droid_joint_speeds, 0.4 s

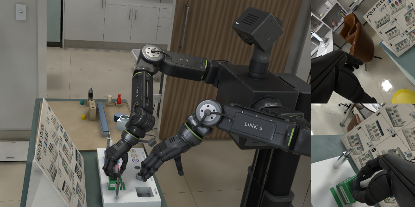R joints 101 13 -120 99 54 -48 83, 523 50 94, 0 0 -100, 91 41 0, 25, tips 12 21 104, 20 57 105, 5 59 105, -9 34 48, -18 34 43. L joints -3 105 15 124 85 -62 42, 453 343 290, 0 0 -100, -100 0 0, 81, tips 13 10 103, 18 -89 104, 3 -90 105, -11 -90 102, -24 -88 86. Torso joints 785. Base. Camera 709 1143 836, -24 -89 -39, -97 21 11

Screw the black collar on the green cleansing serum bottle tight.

[-0.06, -0.55, 0.05, -0.52, 0.57, -1.08, 1.36, 0.88, 0.000, -0.011, 0.004, 0.001, 0.006, 0.001, 0.000, 0.007, 0.002, 0.000, 0.000, 0.000, 0.000, 0.000, 0.000, -0.01, 0.01, 0.00, 0.00, 0.00, 0.01, 0.01, 0.00, 0.000, 0.000, 0.000, 0.000, 0.000, 0.000, 0.000, 0.000, 0.000, 0.000, 0.000, 0.000, 0.000, 0.000, 0.000, 0.001, 0.000, 0.000, 0.000]
